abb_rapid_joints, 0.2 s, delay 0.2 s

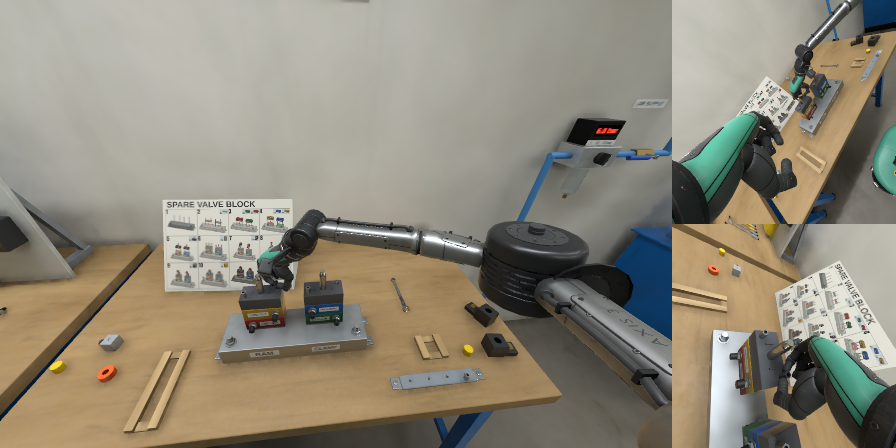R joints 85 16 -93 77 76 -47 12, 547 83 162, 0 -2 -100, 61 79 -2, 2, tips 17 35 106, 18 60 109, 6 44 74, -10 40 66, -21 39 60. L joints 6 70 54 132 108 -109 10, 271 328 446, 0 0 -100, -86 51 0, 12, tips 17 -28 106, 17 -67 108, 6 -44 74, -10 -40 66, -21 -39 59. Torso joints 320. Base. Camera 115 -10 600, 85 -10 -52, -11 -99 1
T_ROB_R: MoveAbsJ [85.5,16.3,-93.4,76.7,76.4,-47.5,11.7], vmax, fine, tool0;
T_ROB_R: g_MoveTo 1.7;
T_ROB_R: Set_thumb [17.4,34.9,106.4];
T_ROB_R: Set_index [18.3,59.7,108.6];
T_ROB_R: Set_middle [6.0,43.6,74.3];
T_ROB_R: Set_ring [-9.6,39.9,65.8];
T_ROB_R: Set_little [-20.9,39.0,59.6];
T_ROB_L: MoveAbsJ [6.1,69.5,54.1,131.6,107.7,-108.9,9.5], vmax, fine, tool0;
T_ROB_L: g_MoveTo 12.2;
T_ROB_L: Set_thumb [17.2,-27.9,106.2];
T_ROB_L: Set_index [17.2,-66.6,108.0];
T_ROB_L: Set_middle [6.3,-43.5,74.0];
T_ROB_L: Set_ring [-9.8,-40.2,65.7];
T_ROB_L: Set_little [-21.0,-38.7,59.3];
Set_torso [320.4];
Set_base [0.0,0.0,0.0];

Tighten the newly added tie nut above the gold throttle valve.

T_ROB_R: MoveAbsJ [82.6,15.2,-88.7,70.3,89.7,-49.0,-15.2], vmax, fine, tool0;
T_ROB_R: g_MoveTo 0.0;
T_ROB_R: Set_thumb [19.4,45.7,99.5];
T_ROB_R: Set_index [21.4,45.8,100.6];
T_ROB_R: Set_middle [6.1,43.6,71.2];
T_ROB_R: Set_ring [-9.6,39.9,62.8];
T_ROB_R: Set_little [-20.9,39.0,56.6];
T_ROB_L: MoveAbsJ [6.1,69.5,54.2,131.7,107.7,-109.0,9.5], vmax, fine, tool0;
T_ROB_L: g_MoveTo 12.3;
T_ROB_L: Set_thumb [17.1,-27.8,106.2];
T_ROB_L: Set_index [17.1,-66.3,108.0];
T_ROB_L: Set_middle [6.0,-43.7,74.6];
T_ROB_L: Set_ring [-10.0,-40.0,65.3];
T_ROB_L: Set_little [-20.7,-38.8,59.3];
